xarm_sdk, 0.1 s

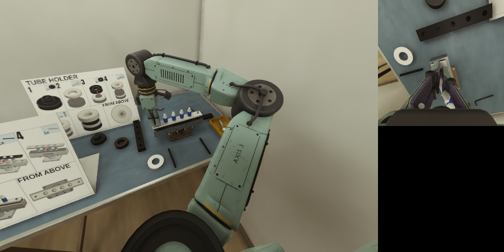R 695 3 119, 0 0 -100, 99 -17 0, 4. Base. Head -16 43. Camera 236 -23 493, 70 -20 -68, -28 -96 0
arm.set_servo_cartesian([694.8, 3.5, 119.0, -179.8, 0.3, 80.2])
arm.set_gripper_position(30)
base.move(0.0, 0.0, 0.0)
head.move(-16.1, 42.9)

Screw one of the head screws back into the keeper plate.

arm.set_servo_cartesian([694.7, 3.4, 119.0, -180.3, 0.2, 52.6])
arm.set_gripper_position(0)
